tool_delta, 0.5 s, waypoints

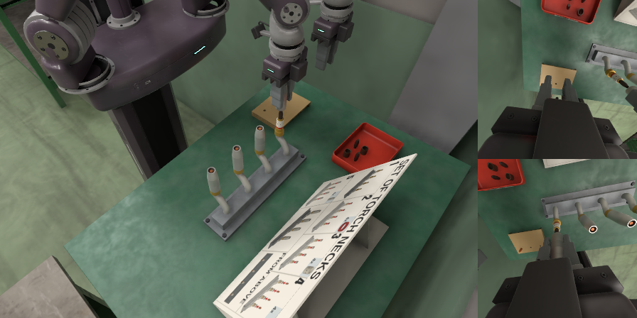R 78 500 549, 0 100 0, -67 0 -74, 25. L 200 498 681, -1 100 0, -68 0 -74, 24. Base. Camera 1581, -4 80 60, 100 5 0

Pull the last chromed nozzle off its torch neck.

R490525481500500500489 L500512500500500500505 B500500500
